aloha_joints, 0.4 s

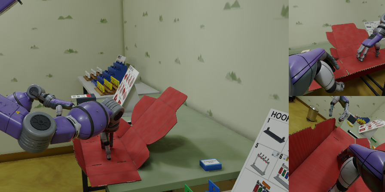R joints 81 23 -54 71 82 -71 -57, 557 -39 815, 2 2 -100, 5 100 2, 96, tips 15 -9 123, 21 106 124, 3 106 125, -13 107 122. L joints 19 21 14 129 52 -67 10, 447 193 876, 19 -51 -84, -97 4 -25, 39, tips 15 -20 124, 21 -74 125, 4 -74 125, -13 -75 122. Torso joints 406. Base. Camera 344 -1295 1305, 28 94 -21, 96 -29 -3
[0.328, 0.375, 0.239, 2.245, 0.900, -1.177, 0.175, 0.41, 0.015, -0.020, 0.124, 0.021, -0.074, 0.125, 0.004, -0.074, 0.125, -0.013, -0.075, 0.122, 1.408, 0.408, -0.935, 1.243, 1.437, -1.243, -0.988, 1.00, 0.015, -0.009, 0.123, 0.021, 0.106, 0.124, 0.003, 0.106, 0.125, -0.013, 0.107, 0.122, 0.406, 0.000, 0.000, 0.000]

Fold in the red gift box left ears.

[0.563, 0.365, 0.088, 1.995, 0.817, -1.194, 0.198, 0.41, 0.015, -0.020, 0.124, 0.021, -0.074, 0.125, 0.004, -0.074, 0.125, -0.013, -0.074, 0.122, 1.407, 0.402, -0.951, 1.224, 1.422, -1.252, -0.988, 0.89, 0.016, -0.007, 0.123, 0.021, 0.106, 0.124, 0.005, 0.095, 0.127, -0.013, 0.107, 0.121, 0.406, 0.000, 0.000, 0.000]
